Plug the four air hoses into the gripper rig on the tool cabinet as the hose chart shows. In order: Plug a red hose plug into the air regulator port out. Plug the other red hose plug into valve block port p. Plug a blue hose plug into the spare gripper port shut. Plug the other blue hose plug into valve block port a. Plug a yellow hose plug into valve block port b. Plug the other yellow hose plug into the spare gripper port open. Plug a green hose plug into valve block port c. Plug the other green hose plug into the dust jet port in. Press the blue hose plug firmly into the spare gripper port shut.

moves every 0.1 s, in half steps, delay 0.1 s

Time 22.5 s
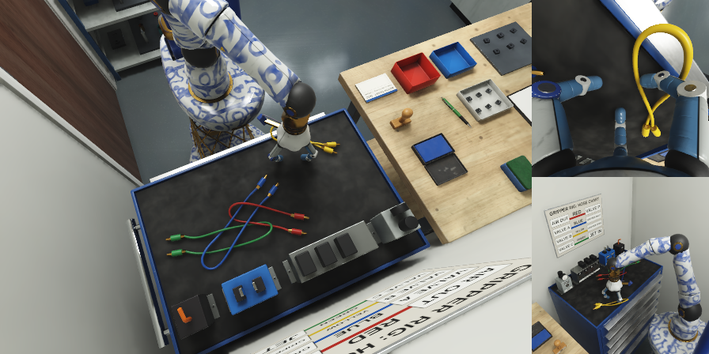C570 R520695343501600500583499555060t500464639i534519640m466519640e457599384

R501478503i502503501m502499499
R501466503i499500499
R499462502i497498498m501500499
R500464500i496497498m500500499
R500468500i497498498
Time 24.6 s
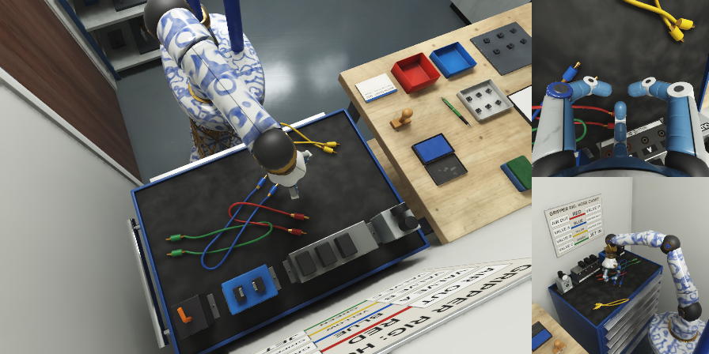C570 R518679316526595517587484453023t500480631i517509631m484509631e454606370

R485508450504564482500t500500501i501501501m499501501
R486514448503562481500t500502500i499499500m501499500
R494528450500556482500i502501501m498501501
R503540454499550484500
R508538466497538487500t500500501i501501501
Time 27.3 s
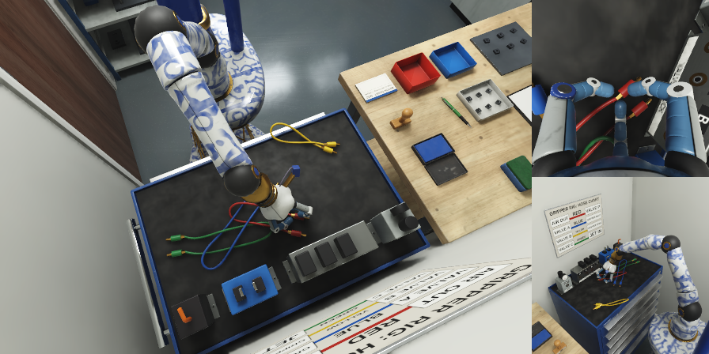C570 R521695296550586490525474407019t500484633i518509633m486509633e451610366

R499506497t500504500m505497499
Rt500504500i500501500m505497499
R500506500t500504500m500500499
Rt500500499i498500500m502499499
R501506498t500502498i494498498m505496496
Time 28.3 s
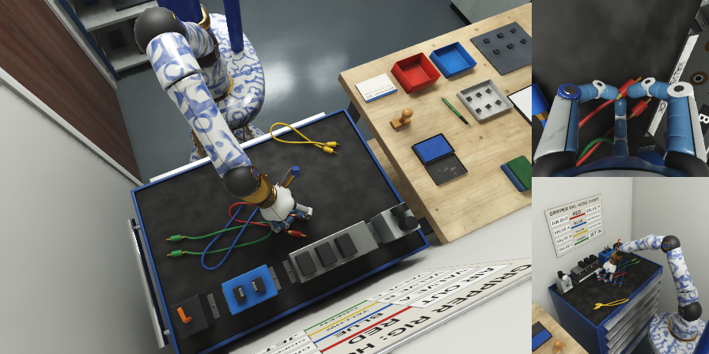C570 R521696295551586490525474407012t500489632i516509630m490506632e451610366

R500492500
R500484500
R500480500t500503498m505497497
R500480500t500504498i498499499m506496496
R500482500t500503498i499499500m505497497
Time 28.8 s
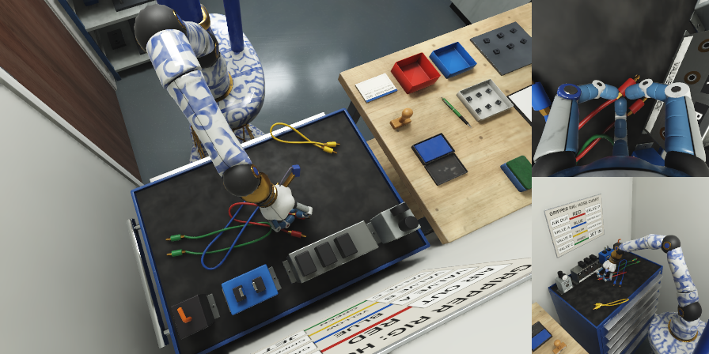C570 R521693295551586490525474407010t500488632i514508630m490506632e451609367

R500488500
R500494500m505496497
hold
R500498500
hold
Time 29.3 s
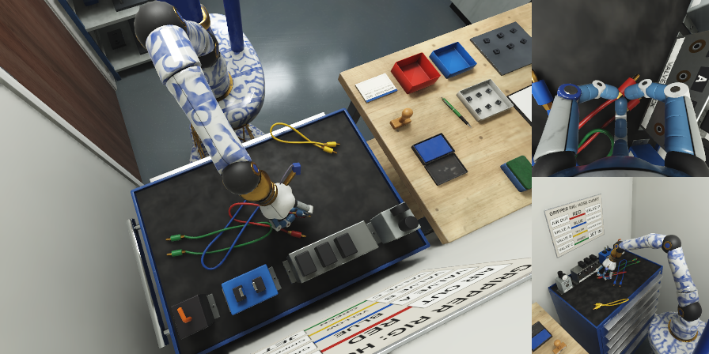C570 R521690295551586490525474407009t500488632i513507630m491506633e451608368

hold
R490482502
R480464504
R470446505
R463434506
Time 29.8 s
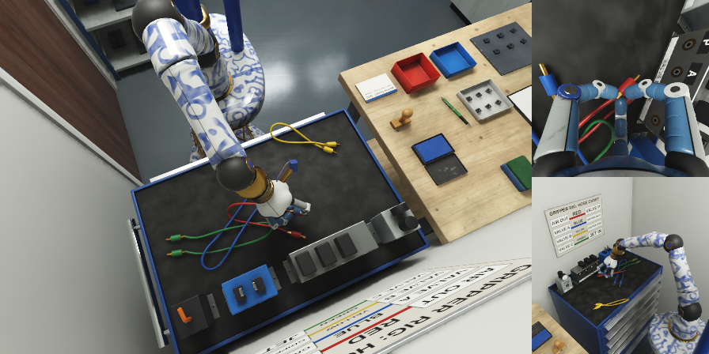C570 R517683296551586490525474407009t500488632i513507630m491506633e449606371

R454422508
R450416511t500504498
R446416509
R444418510i498499500m506496496
R444420510t500505497m507495495
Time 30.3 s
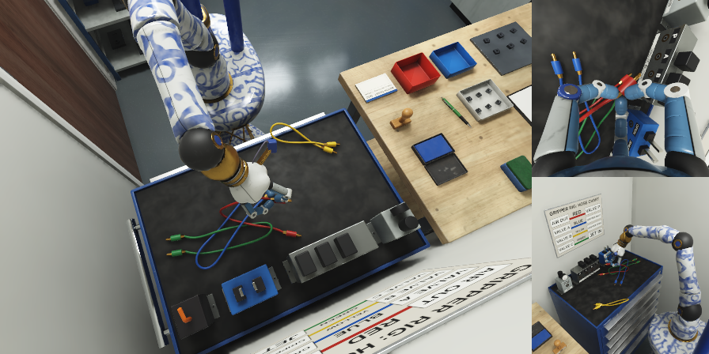C570 R504661298551586489525473407009t500488633i513508630m491507634e446600382

R443420512t500506496i497498499m508494494
R441420511t500507496i496498499m509493493
R443420512
R445420513t500508495i497498500m510492491
R442418514502500501500
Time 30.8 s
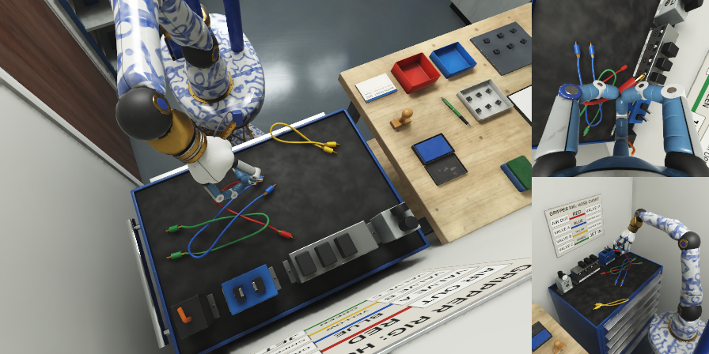C570 R490642301551585489525473407006t500489633i508506627m492508635e444597387

R444418514
R446420514
R451426514i501501502m508490490
R458438513t500506497i497500500m508493494
R469452509
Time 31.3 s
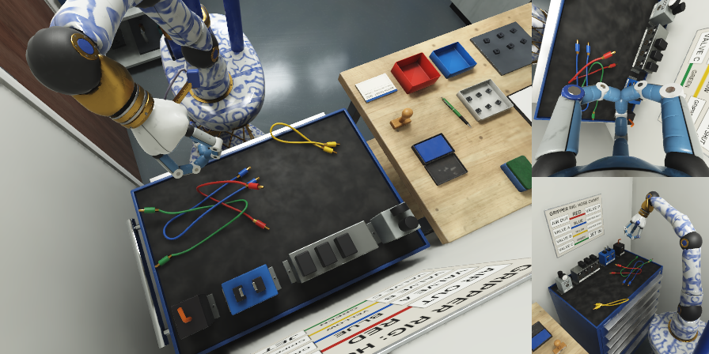C570 R474619305550586489525474407000t500494630i509504629m496504631e441598387

R478466505t500502502i500501504m501498502
R486482502i499500503
Ri498500503
R500500500i497498501
Ri496498500
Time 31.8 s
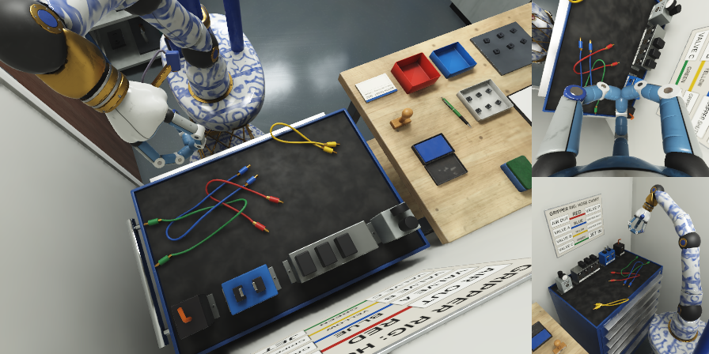C570 R471614306551586490525474407000t500493634i509505633m495505634e440599384

Rt500503499i495497500
Rt500503498i497499498m504496497
R502504501t500504497m504496496
R508522502t500499498i501501498m500499497
R514544503500502500500t500491499i507504499m492503498
R523566503t500486501i510506500m488506499
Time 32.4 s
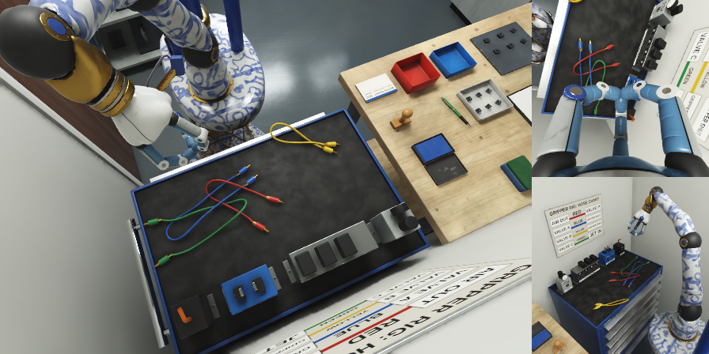C570 R473619306551586490525474407003t500491633i509505632m493505633e441597388

R530582504500504500500t500488500m489506500
R533596505m493504500
R535602506500504500500
R535604506499504502500i501501500
R538606505497504501500
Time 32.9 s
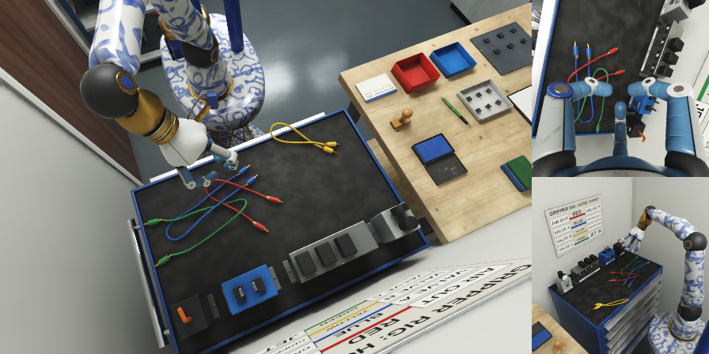C570 R482646307550586489522475406025t500479633i518510633m482511632e444594396

R538606505498504499500
R540608504500504500500
R541604503500504500500
R543602503499504502500
R543594503499504502500
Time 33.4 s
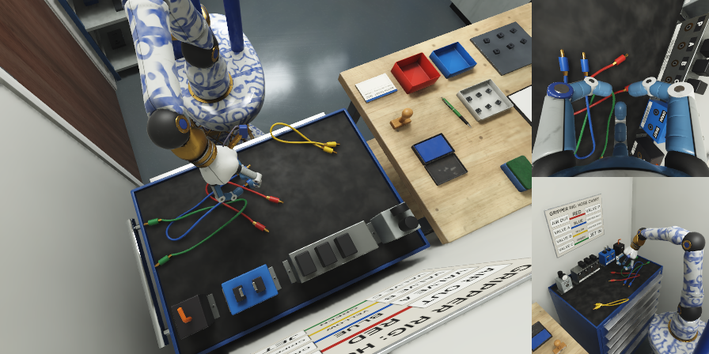C570 R493675309550586487519475405026t500479633i518511633m482511632e445595392

R542578501
R535556497498504499500
R526534497
R516520499
R509510500
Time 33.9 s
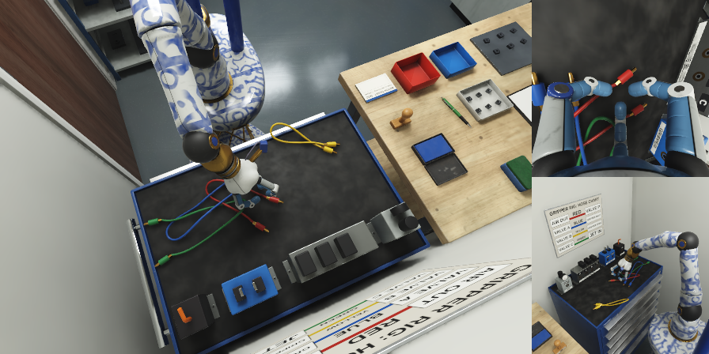C570 R501688308549586485516474405026t500479633i518511633m482511632e446597387

R504504500
hold
hold
hold
R500500500
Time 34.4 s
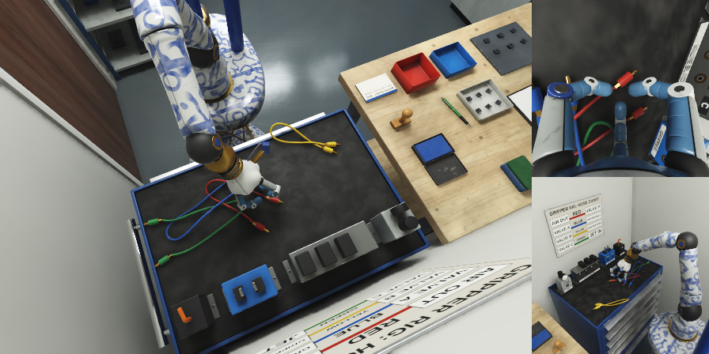C570 R501689308549586485516474405026t500479633i518511633m482511632e446598386

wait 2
R511510496500502500500
R521522493500504500500
R519530494
R508532497t500503500i497498500m502498500e493510479
R502522501t500506500i496497500m504497500e491508487
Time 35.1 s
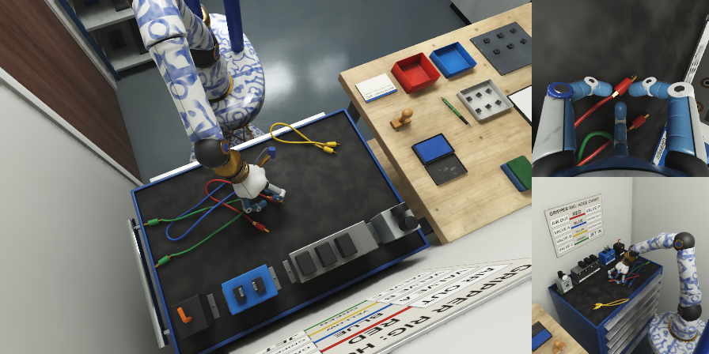C570 R505695307549586484515474405025t500479633i518510633m482511632e446600381

R500508500i496497500
R501510498t500504500i500500499m504497500
Rt500504500i501500500m504498500
R498510499t500504500i500500501m504498500
Rt500504500i501500501m504498500
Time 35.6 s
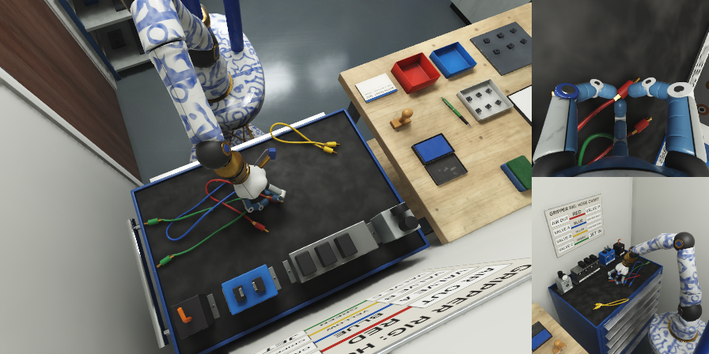C570 R505696307549586484515474404015t500487632i518510632m488507633e446600381

Rt500501500m500499500
Rt500501499i496498499m503498498
Rt500503498i495497498m504497496
R501508498
Rm504497497
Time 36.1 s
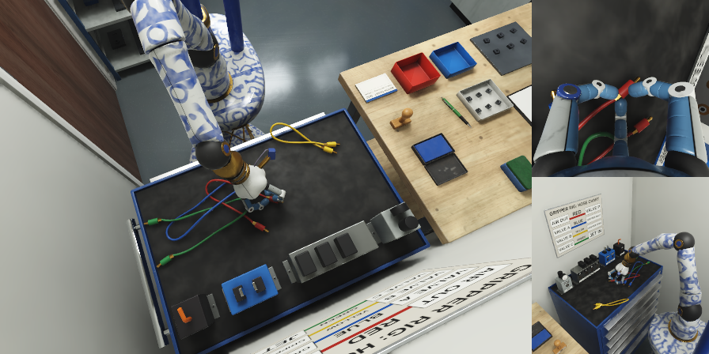C570 R505696308549586484515474404014t500488632i518510631m489507632e446600381

hold
R501502498
R501494498
R501486498
R500480500i497498500m505496497
R500480500i497498499m506496496
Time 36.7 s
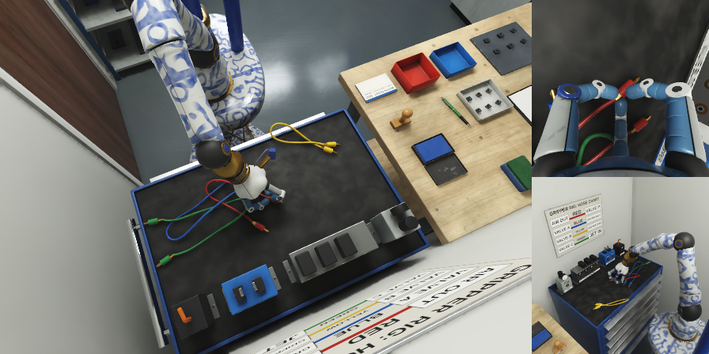C570 R505694307549586484515474405011t500488632i514508630m489507632e446599382

R498482499t500504497i497498499m506495496
R498488499t500505497i497498499m507495496
R500494500
hold
R500498500
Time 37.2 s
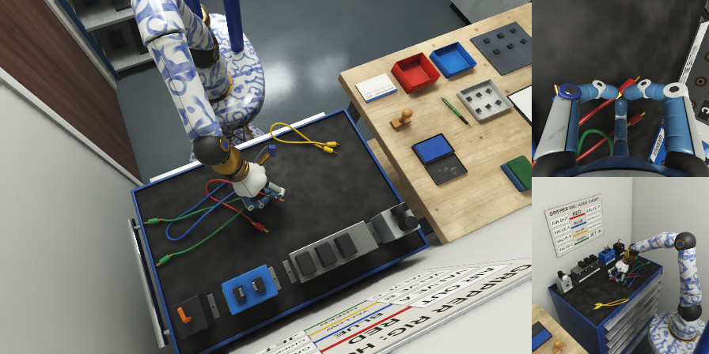C570 R505691307549586484515474405008t500489632i512506629m491507633e446599384

hold
hold
R496484500
R491468500
R486450502499500493500
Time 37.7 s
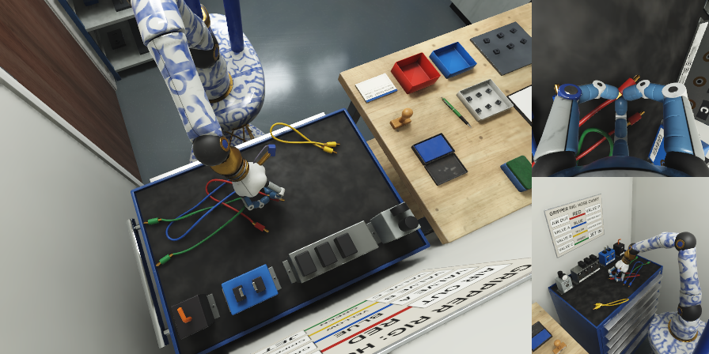C570 R504688307549586484514474405008t500489632i511506629m491507633e446598386

R484440501496500485500
R479430501493500479500t500506497i498499500m507495495
R479424501490500471500t500507496i497499499m508494494
R479422501490500466500i496498499m509493493
R482420500489500463500t500508495i496498498m510493492
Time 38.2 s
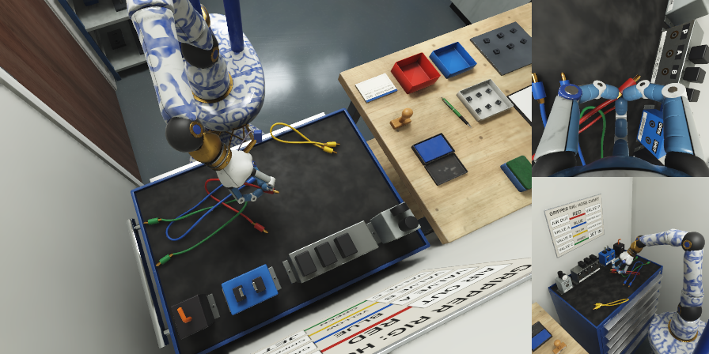C570 R499670307564574479508466406007t500489633i510506629m491507633e444594396

R486422497488498465500
R486420497488498465500i497498499m510492492
R487420496489500463500
R487422496489500463500
R489420495489498463500
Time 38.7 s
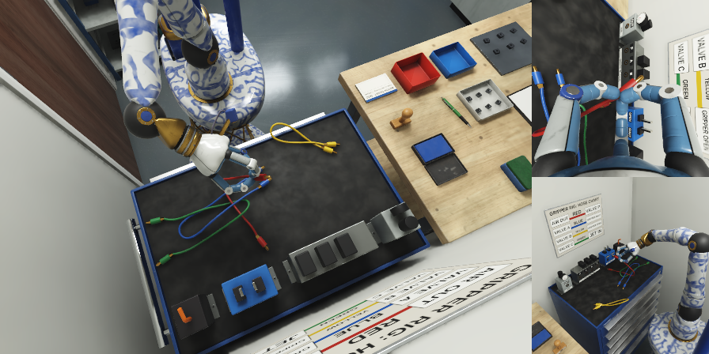C570 R496647306584547472495456410003t500490633i507504626m492508634e443593402

R491420496490498466500
R493420496493500474500
R494418495495500484500
R494416495497500492500
R496416496
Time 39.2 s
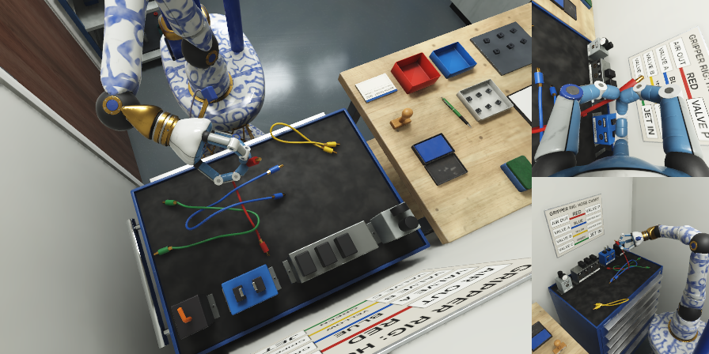C570 R494625305592526470485452414003t500490633i507504626m492508634e443592404

R497416496499500497500
R498418495
R498428495
R497436496
R499450497
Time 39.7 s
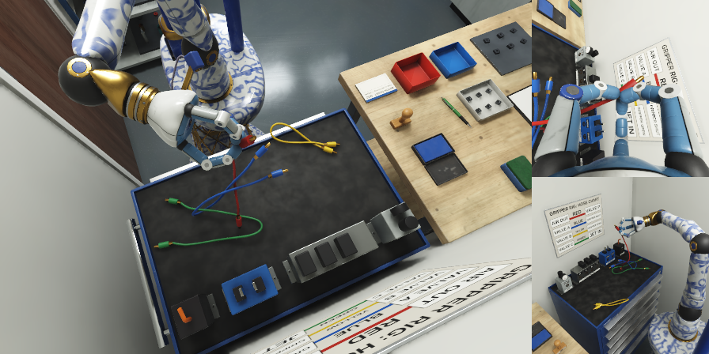C570 R493603304592525470485452414003t500490633i507504626m492507634e444592404

R499464497
R498480499
hold
R500500500
hold
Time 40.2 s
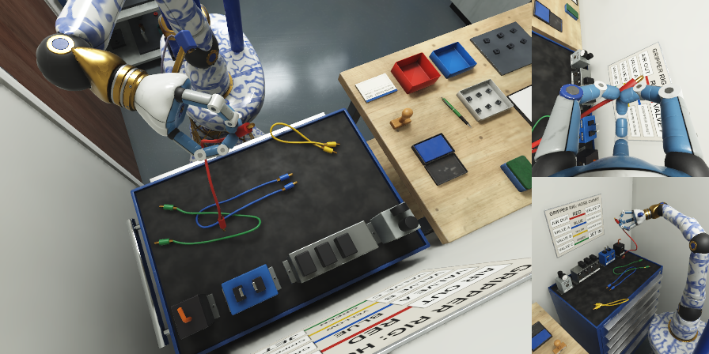C570 R493597304592524470485451414003t500490633i507504627m492507634e443592403

hold
hold
hold
hold
hold
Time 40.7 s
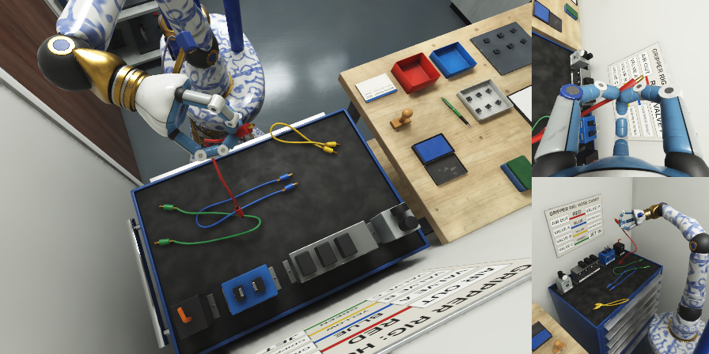C570 R493597304592524470485451414003t500490633i507504627m492507634e443592403

hold
hold
hold
hold
hold
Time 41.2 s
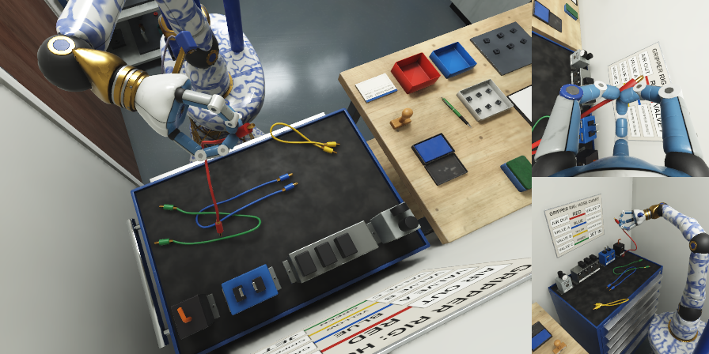C570 R493597304592524470485451414003t500490633i507504627m492507634e443592403

hold
hold
hold
hold
hold
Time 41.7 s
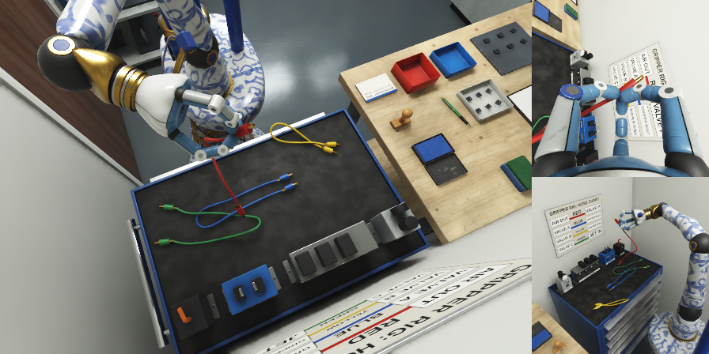C570 R493597304592524470485451414003t500490633i507504627m492507634e443592403

hold
hold
hold
hold
hold
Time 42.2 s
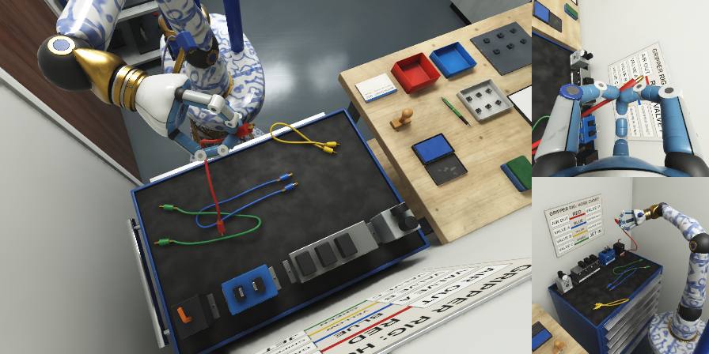C570 R493597304592524470485451414003t500490633i507504627m492507634e443592403

hold
hold
hold
hold
hold
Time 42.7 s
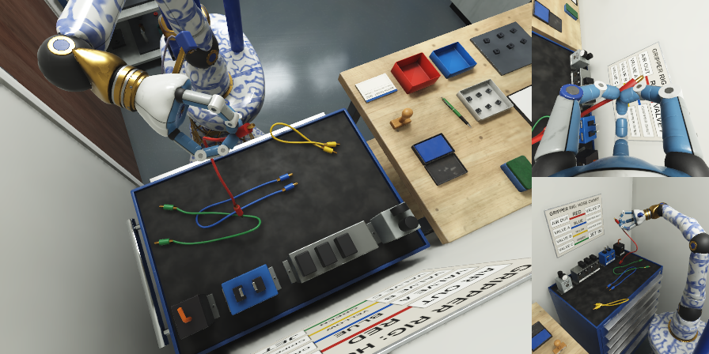C570 R493597304592524470485451414003t500490633i507504627m492507634e443592403

hold
hold
hold
hold
hold
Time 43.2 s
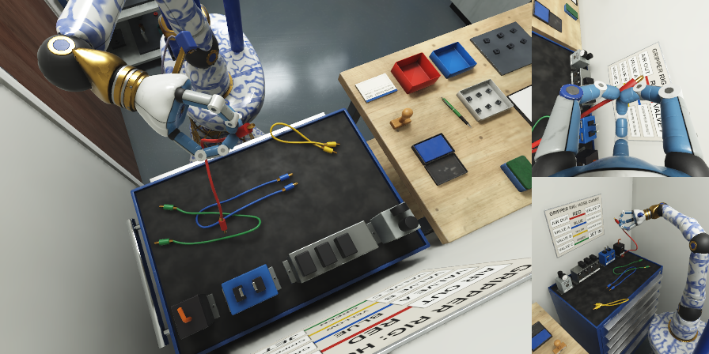C570 R493597304592524470485451414003t500490633i507504627m492507634e443592403

hold
hold
hold
hold
hold
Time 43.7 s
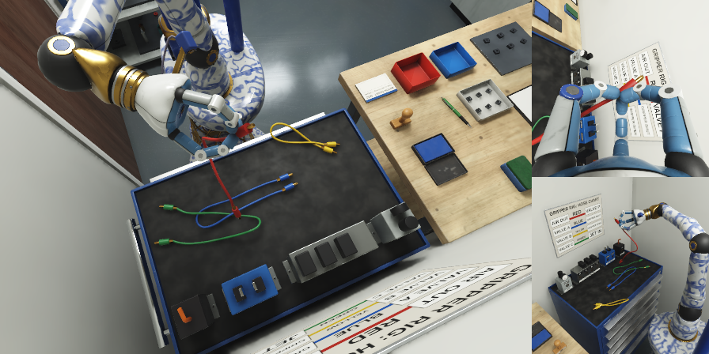C570 R493597304592524470485451414003t500490633i507504627m492507634e443592403

hold
hold
hold
hold
hold
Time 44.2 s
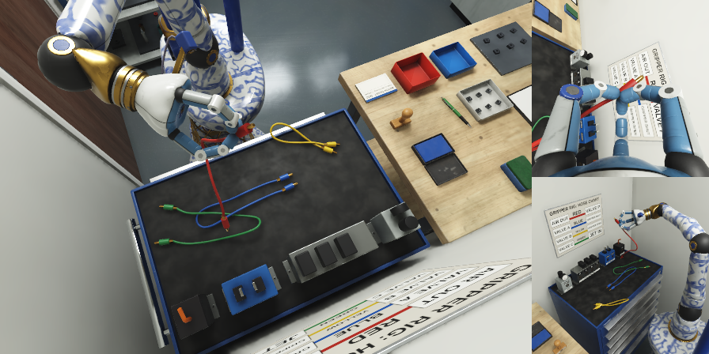C570 R493597304592524470485451414003t500490633i507504627m492507634e443592403

hold
hold
hold
hold
hold
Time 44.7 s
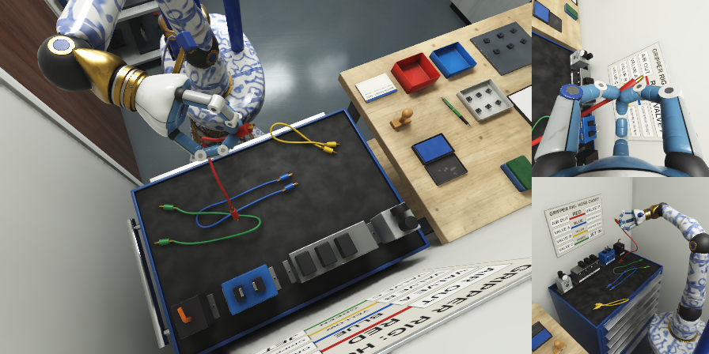C570 R493597304592524470485451414003t500490633i507504627m492507634e443592403

hold
hold
hold
hold
hold
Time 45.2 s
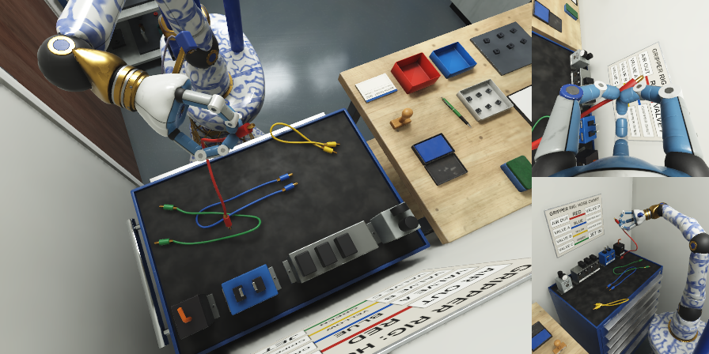C570 R493597304592524470485451414003t500490633i507504627m492507634e443592403

hold
hold
hold
hold
hold
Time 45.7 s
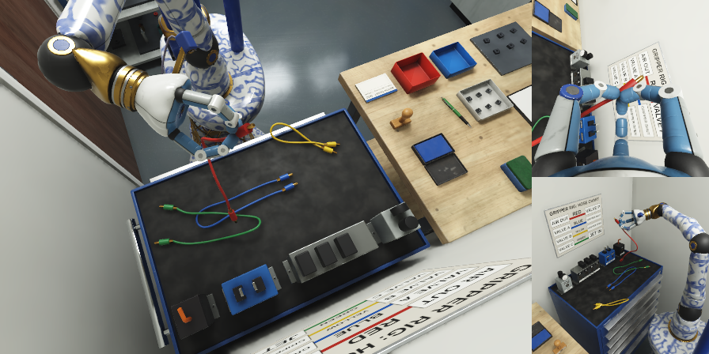C570 R493597304592524470485451414003t500490633i507504627m492507634e443592403

hold
hold
hold
hold
hold
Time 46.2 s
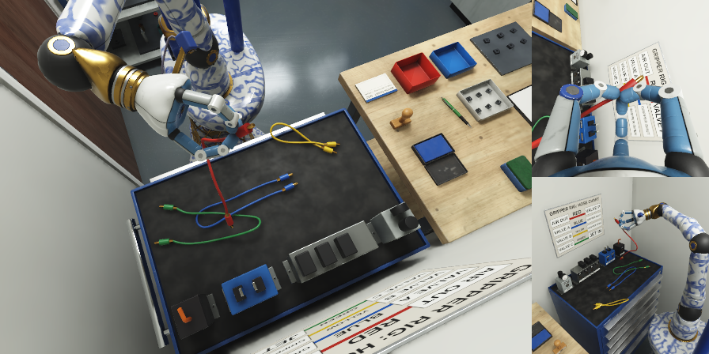C570 R493597304592524470485451414003t500490633i507504627m492507634e443592403

hold
hold
hold
hold
hold
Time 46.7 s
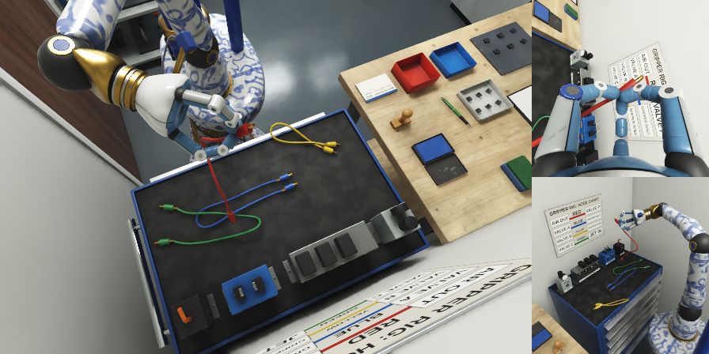C570 R493597304592524470485451414003t500490633i507504627m492507634e443592403

hold
hold
hold
hold
hold
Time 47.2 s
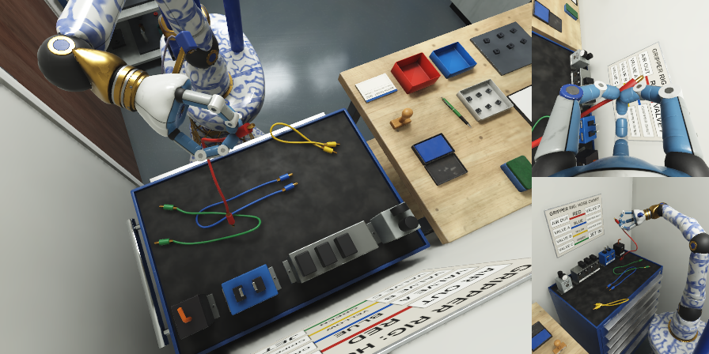C570 R493597304592524470485451414003t500490633i507504627m492507634e443592403

hold
hold
hold
hold
hold
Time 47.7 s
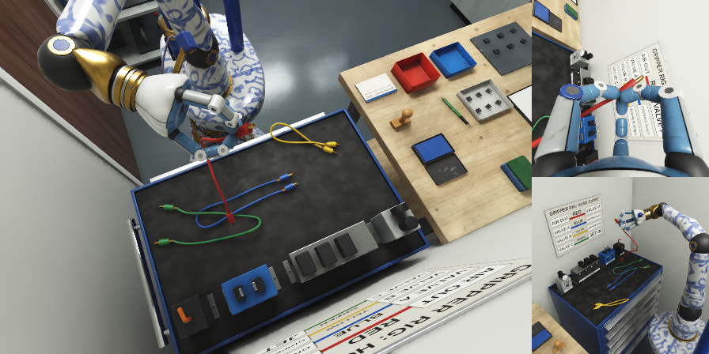C570 R493597304592524470485451414003t500490633i507504627m492507634e443592403

hold
hold
hold
hold
hold
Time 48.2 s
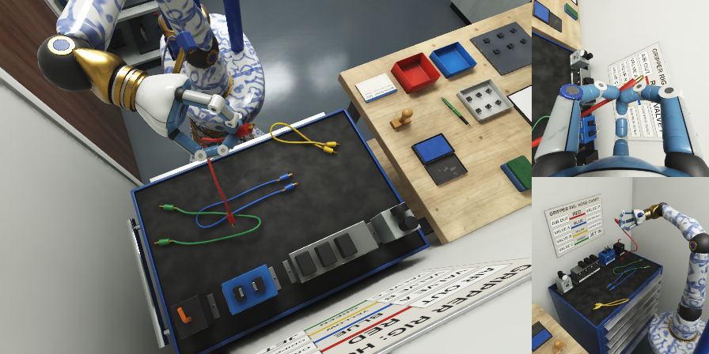C570 R493597304592524470485451414003t500490633i507504627m492507634e443592403

hold
hold
hold
R519504503
R540508504
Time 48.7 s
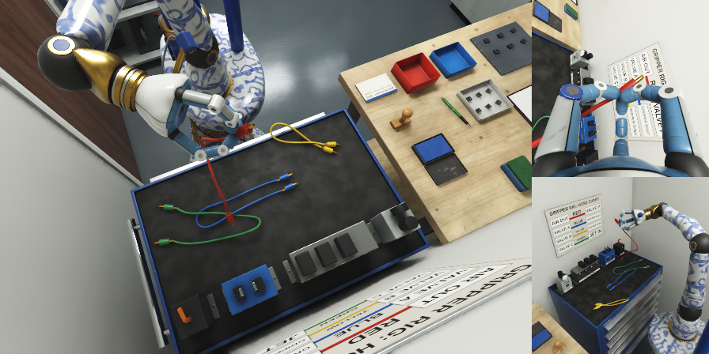C570 R493597304592524470485451414003t500490633i507504627m492508634e444592403

R561514508
R573518510501502503500
R586520511503508508500i500500501
R594522513503514513500t500508495i499499501m510491492
R598526515505520516500
